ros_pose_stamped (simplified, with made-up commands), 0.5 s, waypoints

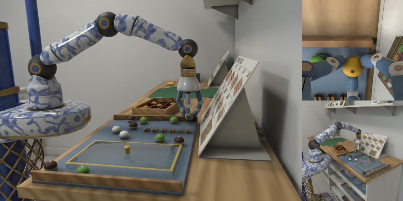R 667 15 49, 1 0 -100, 85 -52 1, 28, tips 0 -21 146, 19 11 146, -20 11 146. Base. Camera 729 -1019 307, -20 96 -19, 98 19 -4
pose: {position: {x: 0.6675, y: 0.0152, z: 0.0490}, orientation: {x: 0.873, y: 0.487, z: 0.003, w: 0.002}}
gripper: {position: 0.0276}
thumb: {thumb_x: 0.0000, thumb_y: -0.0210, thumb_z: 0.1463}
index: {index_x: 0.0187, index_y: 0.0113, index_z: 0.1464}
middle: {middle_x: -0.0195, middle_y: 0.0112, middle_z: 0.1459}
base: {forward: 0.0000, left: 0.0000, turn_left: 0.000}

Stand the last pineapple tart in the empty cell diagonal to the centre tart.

pose: {position: {x: 0.6383, y: 0.0616, z: 0.0933}, orientation: {x: 0.858, y: 0.514, z: 0.002, w: -0.002}}
gripper: {position: 0.0127}
thumb: {thumb_x: 0.0000, thumb_y: -0.0149, thumb_z: 0.1441}
index: {index_x: 0.0109, index_y: 0.0068, index_z: 0.1432}
middle: {middle_x: -0.0122, middle_y: 0.0069, middle_z: 0.1430}
base: {forward: 0.0001, left: -0.0003, turn_left: 0.000}
